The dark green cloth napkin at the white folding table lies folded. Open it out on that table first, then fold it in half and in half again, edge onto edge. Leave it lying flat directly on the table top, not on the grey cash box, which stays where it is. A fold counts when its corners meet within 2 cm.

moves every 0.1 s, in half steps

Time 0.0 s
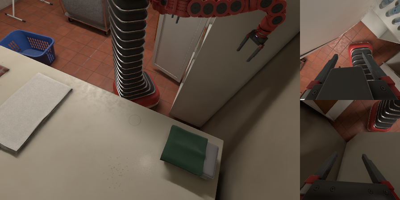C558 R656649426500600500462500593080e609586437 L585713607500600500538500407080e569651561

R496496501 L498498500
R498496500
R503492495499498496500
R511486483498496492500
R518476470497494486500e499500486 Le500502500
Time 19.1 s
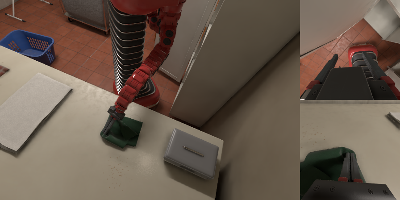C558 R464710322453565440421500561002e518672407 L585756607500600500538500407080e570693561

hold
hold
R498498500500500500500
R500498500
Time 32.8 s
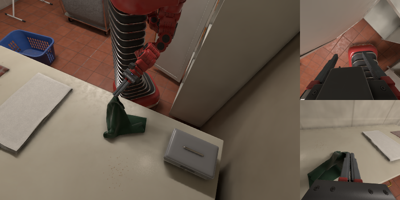C558 R476672357439545436428500569002e509674435 L585756607500600500538500407080e569694561

hold
R473506510502504498500
R448514517504510497500
R424524526505514495500
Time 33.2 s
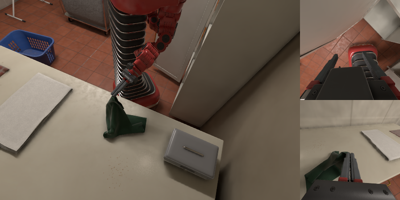C558 R472673358437547438430500571002e508674436 L585756607500600500538500407080e569694561

R414528528505516495500
R412536531505516495500
R414544528507514492500
R420554527506512491500
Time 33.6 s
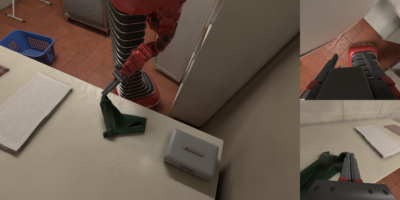C558 R459679362434551444435500576002e503675438 L585756607500600500538500407080e569694562

R426562526508512490500
R432570525510512488500
R435574522510512488500
R441576521510508488500
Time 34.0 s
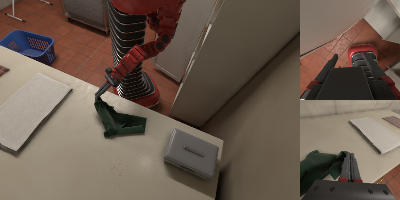C558 R448690365435558451440500580002e500677439 L585756607500600500538500407080e569694562

R447582519510508488500
R453582518510506488500
R462576514508506488500
R473554510
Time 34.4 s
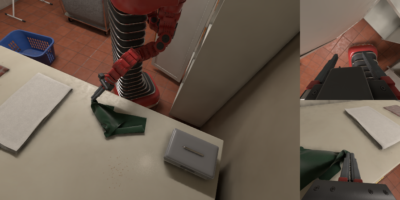C558 R441702367437564456443500582002e498680439 L584756607500600500538500407080e569694562

R485530505503502495500
hold
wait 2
R500498502
R500492500
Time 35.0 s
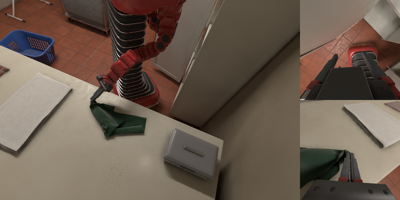C558 R440705368438566457443500582002e498681439 L584756607500600500538500407080e569694561

R505468493497498505500
R511440483493496508500e503484487
R517414474490494512500
R522398467488494513500
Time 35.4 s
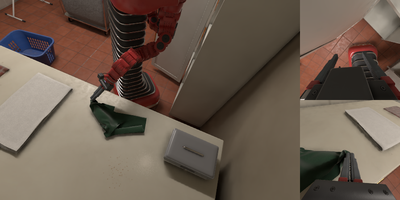C558 R441700366437563455442500582002e498679438 L585756607500600500538500407080e570693561

R520390461489492515500
R523386454489492515500
R522388448490490512500
R523394444490490512500
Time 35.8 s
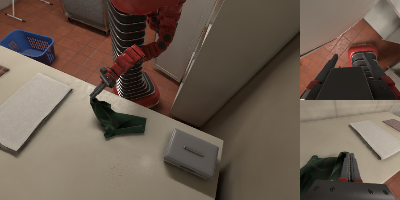C558 R445682359435556449438500579002e502672433 L585756607500600500538500407080e570693561

R522396438492488510500
R521402436492488510500
R522404438493488508500
R519414445493490508500
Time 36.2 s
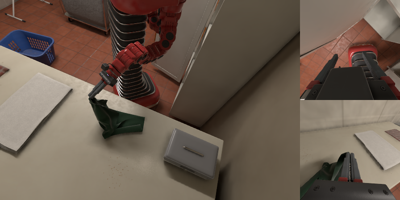C558 R448667349436551443434500575002e508663424 L585756607500600500538500407080e570693561

R512438461
R508464478
hold
hold
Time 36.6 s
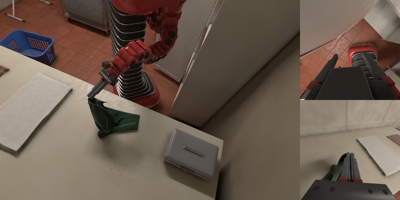C558 R450659344436548440432500573002e512658419 L585756607500600500538500407080e570693561

hold
hold
hold
hold
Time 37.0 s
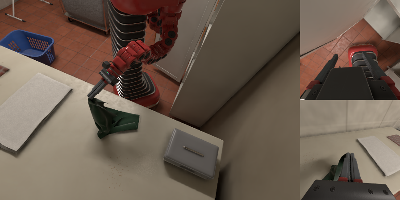C558 R450659344436548440431500573002e512658419 L585756607500600500538500407080e570693561

hold
hold
hold
hold
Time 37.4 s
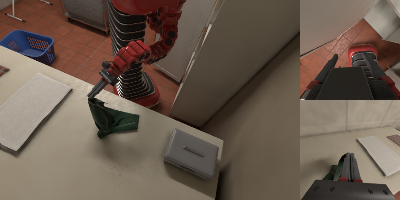C558 R450659344436548440431500573002e512658419 L585756607500600500538500407080e570693561

hold
R472502492498500502500
R443504481496500503500
R419508472495500505500e479484476
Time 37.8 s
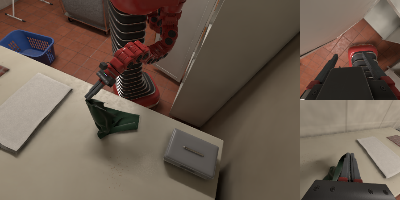C558 R447660343436547440431500573002e512657418 L585756607500600500538500407080e570693561

R408508470495502505500e472478473
R409506468493502508500e466482472
R417508473e459484478
R441504480495500505500
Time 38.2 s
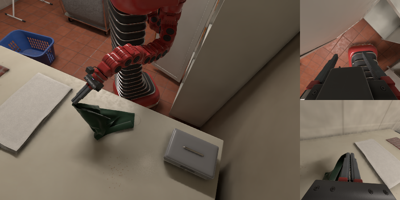C558 R434662338434545440432500574002e507653414 L584756607500600500538500407080e570693561

hold
hold
hold
hold
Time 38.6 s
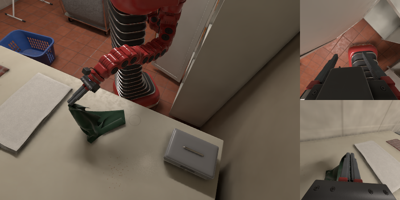C558 R430662336434543439432500573002e504653413 L584756607500600500538500407080e570693561

hold
hold
hold
R496496503
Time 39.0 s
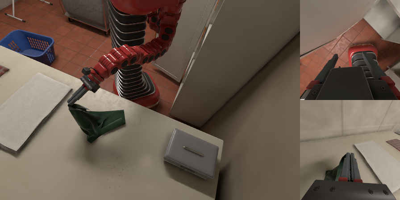C558 R429662336434543439432500573002e504653413 L584756607500600500538500407080e570693561

hold
hold
hold
R498498502
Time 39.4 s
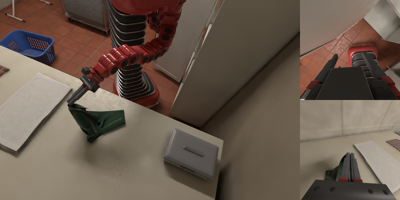C558 R429662337434543439432500573002e504653413 L584756607500600500538500407080e570693561

hold
hold
hold
hold
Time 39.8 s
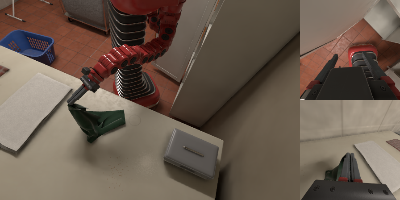C558 R429662337434543439432500573002e504653413 L584756607500600500538500407080e570693561

hold
hold
hold
hold
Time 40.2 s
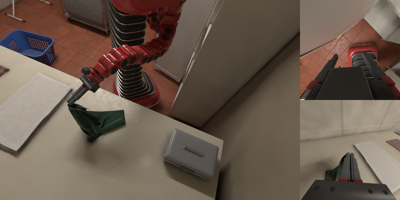C558 R429662337434543439432500573002e504653413 L584756607500600500538500407080e570693561

hold
hold
hold
hold
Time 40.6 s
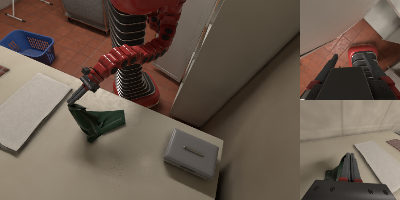C558 R429662337434543439432500573002e504653413 L584756607500600500538500407080e570693561

hold
hold
hold
hold
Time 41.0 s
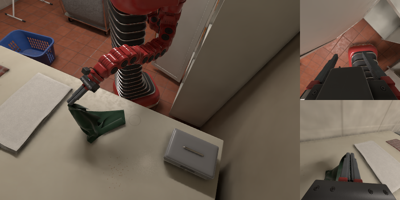C558 R429662337434543439432500573002e504653413 L584756607500600500538500407080e570693561

hold
R526504507502498498500
R554510513503498495500
R583518517505496495500
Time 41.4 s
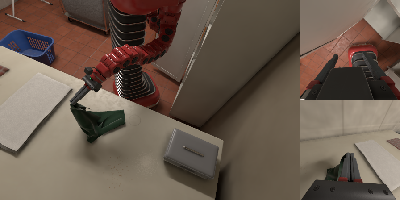C558 R432662337434543438432500573002e505655414 L584756607500600500538500407080e570693561

R600522518507496492500
R606524517509494492500
R608528516508494490500
R607530514509492492500
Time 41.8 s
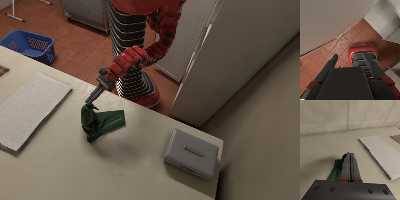C558 R449666340438548438430500571002e509662417 L585756607500600500538500407080e570693561

R608532510507492494500
R608534508505490495500
R608538506505488495500
R607536504503486495500e529544512 Le500500502
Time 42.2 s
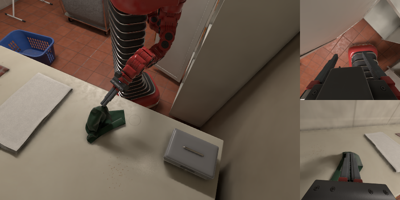C558 R465671341442550436426500568002e513668421 L585756607500600500538500407080e570693561

R607540504503486495500
R603534503502488498500
R591534503504490497500
R566524503502492498500
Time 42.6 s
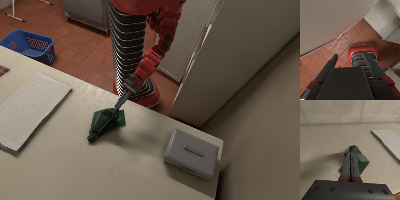C558 R481677342446552433422500563002e518675422 L585756607500600500538500407080e570693561

R537514502
hold
hold
hold
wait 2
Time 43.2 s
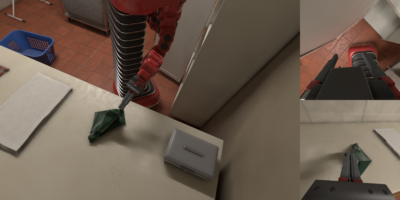C558 R484678342448552433421500562002e520677423 L585756607500600500538500407080e570693561

R500498500
hold
hold
R500498500
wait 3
R525504495502494500500
R552510487502490500500
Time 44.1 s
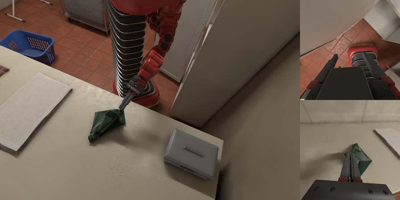C558 R485678341448552433421500561002e520677423 L585756607500600500538500407080e570693561

R579516479504486499500
R593520474504484497500
R599522473504482497500
R601520475504482497500
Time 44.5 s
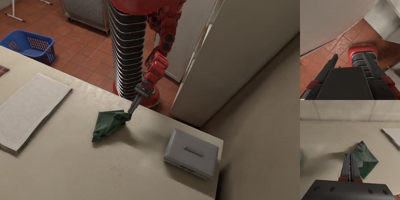C558 R498681338453554430417500555002e526678421 L585756607500600500538500407080e570693561

R603520474504480497500e558516486
R603518474504482497500e558510486
R597516478504482497500e556510486
R590512479504484497500
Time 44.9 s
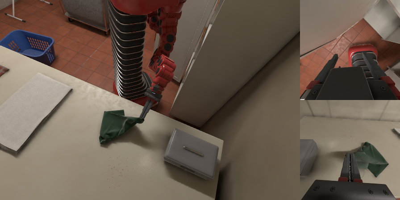C558 R512684334460555427412500548002e535680419 L585756607500600500538500407080e570693561

R563508487502488498500
R535504493
hold
hold
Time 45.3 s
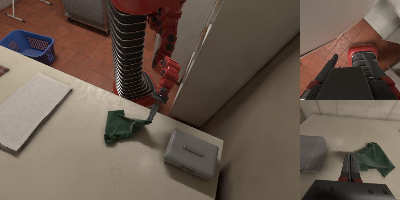C558 R522686332465557425409500542002e539680418 L585756607500600500538500407080e570693561

hold
R498498500
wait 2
R473482510496504503500
R448464517495508503500
R422448527491514506500
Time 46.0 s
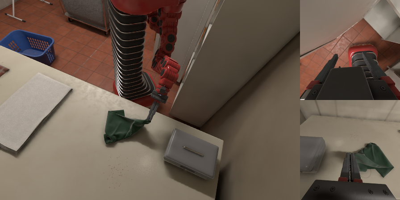C558 R521685332464556425410500543002e538680419 L585756607500600500538500407080e570693561

R406440530489516506500
R399438533489518506500
R394440532489520506500
R390444533491520506500
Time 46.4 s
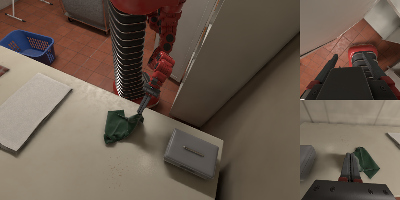C558 R505675337456550426414500551002e530677421 L585756607500600500538500407080e570693561

R390448533493520506500
R387452534495520503500
R386456532495520503500
R382462533495520503500
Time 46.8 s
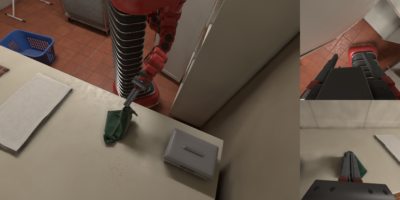C558 R491669341448547429419500559002e522673422 L585756607500600500538500407080e570693561

R382472533495520503500
R380484533498520500500
R379496536502518500500
R380508533504518497500
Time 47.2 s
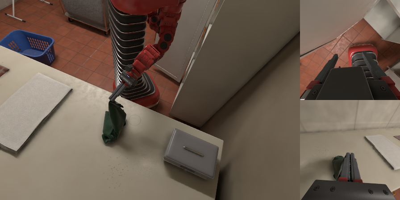C558 R471665347440545435426500568002e513670424 L585756607500600500538500407080e570693561

R384518532505516495500
R384526532505518495500
R384532532505518495500
R390540531505516493500
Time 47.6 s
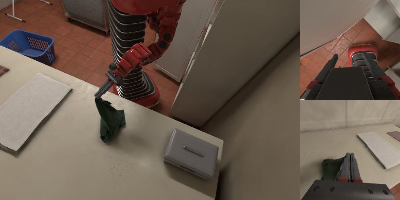C558 R453668351435549442433500574002e507668426 L585756607500600500538500407080e570693561

R392548531507516492500
R398554532506514491500
R402564531508514490500
R406570530508512490500
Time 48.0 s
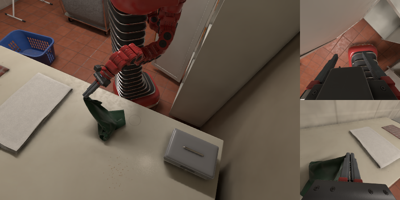C558 R437676356434554449439500579002e501668426 L585756607500600500538500407080e570693561

R410574529508512490500
R414580528508510490500
R420582527506510491500
R426590528506508491500e468514494
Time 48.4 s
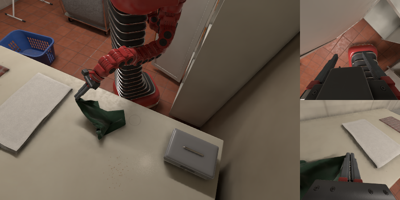C558 R423688360434560455444500583002e498667425 L584756607500600500538500407080e570693561

R430592527506508491500e466514495
R438584525506508491500
R449574519505506493500
R466552515
